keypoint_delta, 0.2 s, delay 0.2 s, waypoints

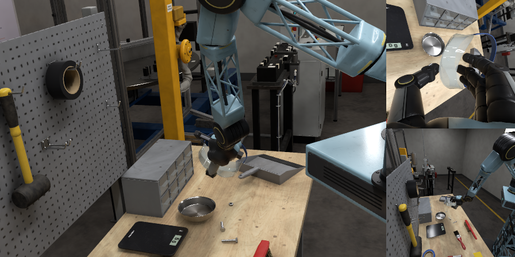R 32 685 1400, -14 70 70, 51 -55 66, 36, tips 0 -37 176, 30 35 178, 0 22 178, -30 35 178. Camera 1883, -3 37 93, 100 8 0

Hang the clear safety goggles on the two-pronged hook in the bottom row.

R479490459479470522447474504t500512497i500492499m500492498r500493499
